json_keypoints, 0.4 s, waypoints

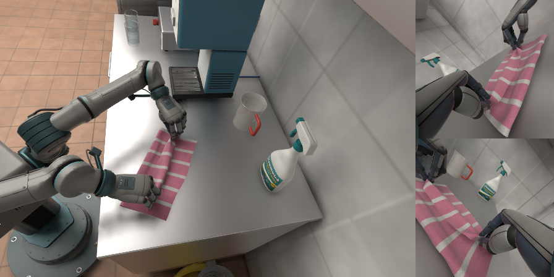R 505 265 932, 23 18 -96, 76 58 30, 0, tips 15 47 122, 21 60 122, 4 59 123, -13 53 120, -28 56 107. L 426 476 931, 29 -7 -96, -92 26 -30, 0, tips 15 -44 121, 21 -57 122, 4 -56 122, -12 -51 119, -28 -53 107. Camera 695 102 1572, -21 55 -81, 83 54 16
{"right": {"points": [476.9, 243.0, 1046.2, 497.3, 259.1, 928.6, 512.4, 270.7, 934.5], "thumb": [14.9, 46.9, 122.1], "index": [21.1, 60.3, 122.3], "middle": [4.3, 58.8, 122.5], "ring": [-12.5, 53.3, 119.9], "little": [-28.1, 56.1, 107.0]}, "left": {"points": [391.2, 484.3, 1045.2, 416.5, 478.2, 927.6, 434.8, 472.9, 933.5], "thumb": [14.8, -44.3, 121.3], "index": [20.8, -57.0, 121.6], "middle": [4.3, -56.3, 122.0], "ring": [-12.5, -51.3, 119.4], "little": [-27.6, -53.0, 106.7]}}

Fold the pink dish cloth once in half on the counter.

{"right": {"points": [478.7, 243.2, 1041.0, 499.5, 259.9, 923.6, 514.7, 271.4, 929.6], "thumb": [17.2, 62.4, 114.9], "index": [20.5, 51.1, 120.1], "middle": [4.5, 56.0, 121.3], "little": [-28.0, 56.1, 107.0]}, "left": {"points": [392.9, 484.2, 1039.7, 418.3, 478.2, 922.2, 436.7, 473.0, 928.1], "thumb": [17.1, -58.2, 115.1], "index": [20.2, -47.5, 118.5], "middle": [4.6, -54.5, 120.9], "ring": [-12.5, -51.8, 119.4]}}
